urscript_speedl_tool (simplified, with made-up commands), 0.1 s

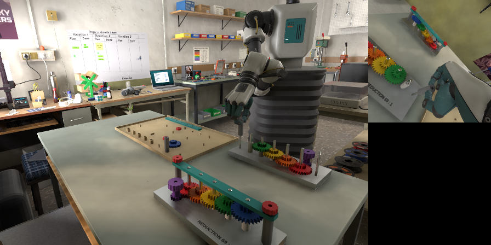R 183 232 707, -4 100 1, -64 -2 -77, 5, tips 17 32 107, 18 59 108, 6 44 67, -10 42 60, -21 40 54. Base. Camera 1160, -1 30 95, 100 3 0

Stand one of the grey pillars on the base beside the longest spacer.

speedl(in_tool([0.001, 0.000, 0.029, 0.00, 0.00, 0.00]), a=5)
rq_move(253)
set_thumb([0.000, 0.000, 0.000])
set_index([0.000, 0.000, 0.000])
set_middle([0.000, 0.000, 0.000])
set_ring([0.000, 0.000, 0.000])
set_little([0.000, 0.000, 0.000])
set_base([0.000, 0.000, 0.00])
